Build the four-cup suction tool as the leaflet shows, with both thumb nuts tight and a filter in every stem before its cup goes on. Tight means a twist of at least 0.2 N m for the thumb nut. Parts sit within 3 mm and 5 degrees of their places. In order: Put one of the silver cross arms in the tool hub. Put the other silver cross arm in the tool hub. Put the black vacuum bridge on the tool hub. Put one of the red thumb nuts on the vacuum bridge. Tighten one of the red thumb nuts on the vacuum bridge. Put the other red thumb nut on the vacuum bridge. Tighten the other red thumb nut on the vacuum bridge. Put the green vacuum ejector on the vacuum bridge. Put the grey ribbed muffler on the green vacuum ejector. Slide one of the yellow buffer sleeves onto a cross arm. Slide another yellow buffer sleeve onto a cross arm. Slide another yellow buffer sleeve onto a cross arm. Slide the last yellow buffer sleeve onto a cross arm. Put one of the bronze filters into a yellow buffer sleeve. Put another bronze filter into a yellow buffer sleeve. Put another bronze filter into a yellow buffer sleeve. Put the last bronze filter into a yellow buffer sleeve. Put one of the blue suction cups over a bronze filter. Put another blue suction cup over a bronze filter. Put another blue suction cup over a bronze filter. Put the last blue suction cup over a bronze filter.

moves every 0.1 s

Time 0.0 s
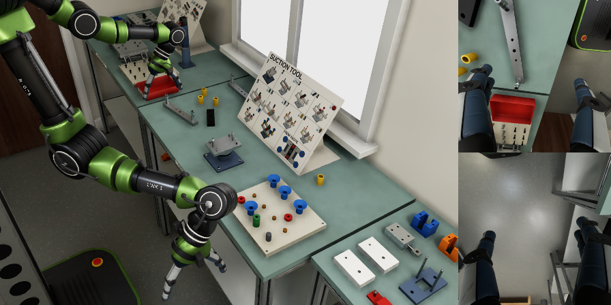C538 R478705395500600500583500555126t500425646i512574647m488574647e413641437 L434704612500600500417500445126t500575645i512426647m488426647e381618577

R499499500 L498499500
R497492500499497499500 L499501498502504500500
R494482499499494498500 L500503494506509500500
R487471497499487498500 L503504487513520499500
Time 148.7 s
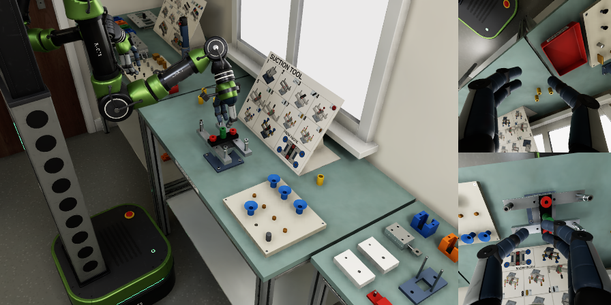C538 R498686530497600505453494588022t500481645i512519647m488520647e414659520 L406689632525596510517486597042t500530645i512471646m488471646e303647612

R526518435498500499500i500501500
R525524435
R524526434
R523525433498500499500
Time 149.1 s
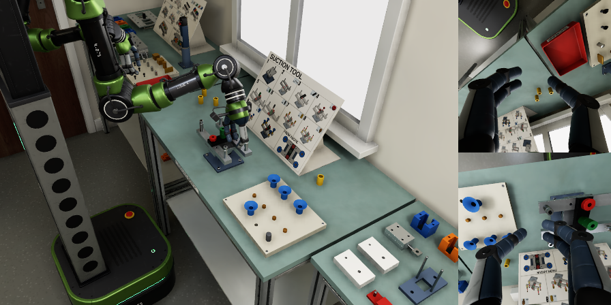C538 R506692509497600505453495588025t500479645i512520647m488520647e416658519 L406689632525596510517486597042t500530645i512471646m488471646e303647612

R523525432498500498500
R523525431
R524526431498500498500
R524526432
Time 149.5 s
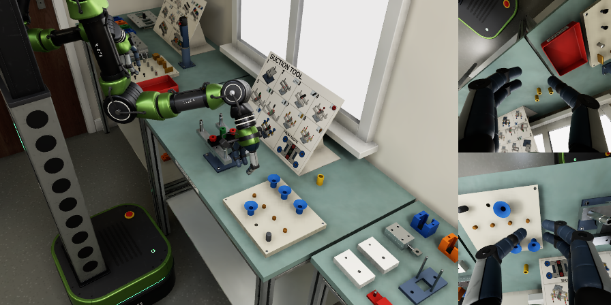C538 R513700487498600503453496588025t500478645i512520647m488520647e422658517 L406689632525596510517486597042t500530645i512471646m488471646e303647612

R524526433498500498500
R525526434498500498500
R526526435
R526526436498500499500
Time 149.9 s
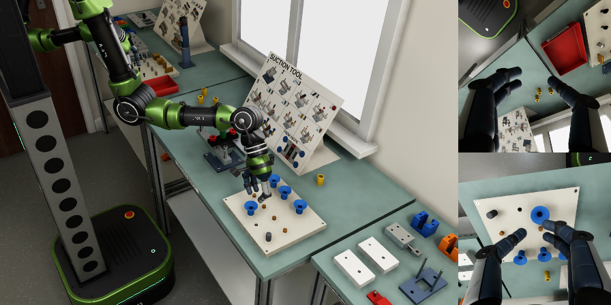C538 R521709466499600502453498588025t500478645i512520647m488520647e432656511 L406689632525596510517486597042t500530645i512471646m488471646e303647612

R524525438498500499500
R520522446
R515517456
R509511472
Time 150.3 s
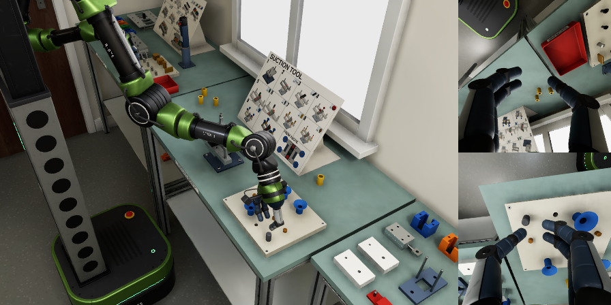C538 R527716448499600501453498588025t500478645i512520647m488520647e443651502 L406689632524596510517486597042t500530645i512471646m488471646e303647612

hold
R501501496
R499499500499500499500
hold
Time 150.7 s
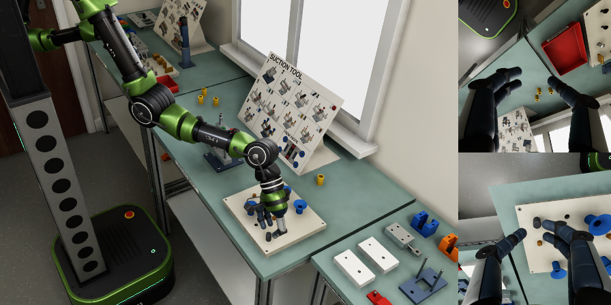C538 R529718444499600500453499588025t500478645i512520647m488520647e445650500 L406689632524596510517486597042t500530645i512471646m488471646e303647612

hold
hold
hold
hold
R499506500
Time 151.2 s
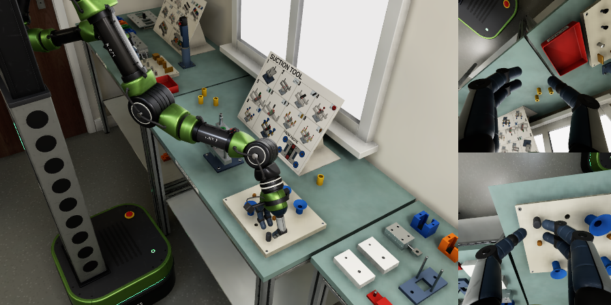C538 R529718444500600500453500588025t500478645i512520647m488520647e445650500 L406689632524596510517486597042t500530645i512471646m488471646e303647612

R498513500
R498518500
R498518501
R498513501
